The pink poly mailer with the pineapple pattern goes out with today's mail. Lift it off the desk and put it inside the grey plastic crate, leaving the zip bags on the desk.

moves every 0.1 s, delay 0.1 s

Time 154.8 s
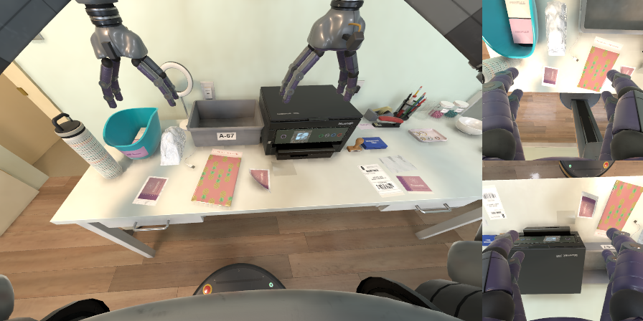C549 R557553368500600500400500493151t522413676i522587676m478587676r478413676e626533303 L428561372500600500600500508151t522588676i522412676m478412676r478588676e378540290

hold
L505502498
L513504496t500499500i500501500m500501500r500499500e501494500
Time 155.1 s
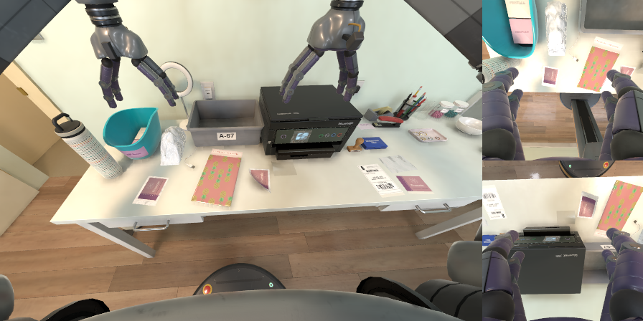C549 R557553368500600500400500493151t522413676i522587676m478587676r478413676e626533303 L429561372500600500600500508151t522588676i522412676m478412676r478588676e378540290

L524509494500502500500t500497501i500505502m500505502r500495502e501487498
L534514491500503500500t500489503i500517505m500517505r500483505e502484498
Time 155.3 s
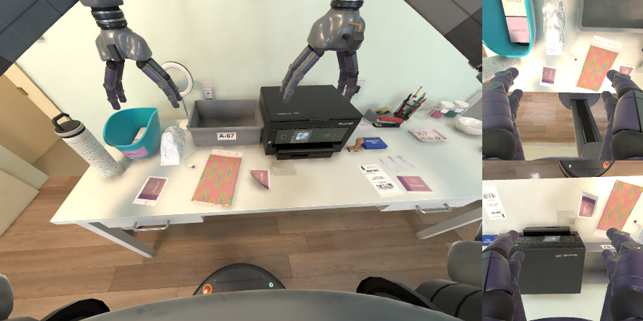C549 R557553368500600500400500493151t522413676i522587676m478587676r478413676e627533303 L432562371500600500600500507151t522587676i522413676m478413676r478587676e379539290

L543521488500503500500t500492500i500508500m500508500r500492500e504490502
L548526487500504499500t500496500i500501500m500501500r500499500e507499508
